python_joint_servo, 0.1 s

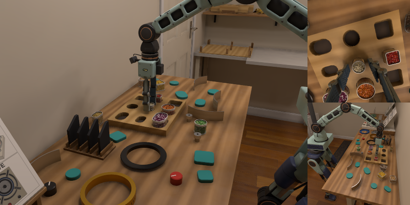R joints -3 53 -10 69 9 58 -1, 651 -23 56, 0 0 -100, -10 -99 0, 57. Torso joints 405. Base. Camera 386 924 496, 23 -88 -41, -97 -26 0
arm.servo_j([-0.056, 0.922, -0.166, 1.212, 0.156, 1.019, -0.024])
arm.gripper.move(0.057)
torso.move(0.405)
base.move(0.000, 0.000, 0.000)

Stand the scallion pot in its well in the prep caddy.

arm.servo_j([-0.056, 0.915, -0.167, 1.212, 0.155, 1.026, -0.023])
